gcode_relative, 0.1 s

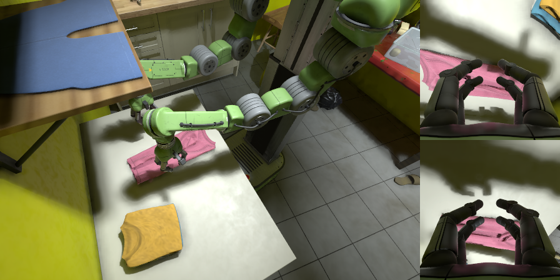R 587 -216 107, 0 0 -100, -100 -10 0, 22, tips 18 -19 146, 18 19 147, -18 19 146, -18 -19 147. L 607 40 106, 0 0 -100, 100 9 0, 27, tips 18 21 147, 18 -22 147, -18 -21 147, -18 21 147. Base. Camera 703 392 792, -34 -43 -84, -81 59 2

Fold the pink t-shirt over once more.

T1 G91 G1 X0.0 Y0.0 Z0.0 A0.0 B0.0 C0.0 S22.5
T2 G91 G1 X0.0 Y0.0 Z0.0 A0.0 B0.0 C0.0 S27.3
M100 (base) 14.6 21.4 -2.6
